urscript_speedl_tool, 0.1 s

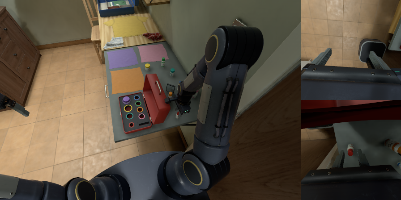R 172 687 389, 0 100 0, -27 0 96, 36. L -559 460 239, 0 100 0, 97 0 26, 110. Base. Head -15 55. Camera 1533, 0 82 57, 100 0 0

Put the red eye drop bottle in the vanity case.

speedl(in_tool([0.001, 0.003, 0.029, 0.00, 0.00, 0.00]), a=5) # right
rq_move(171) # right
speedl(in_tool([0.000, 0.000, 0.000, 0.00, 0.00, 0.00]), a=5) # left
rq_move(0) # left
set_base([0.000, 0.000, 0.00])
set_head([0.00, 0.00])
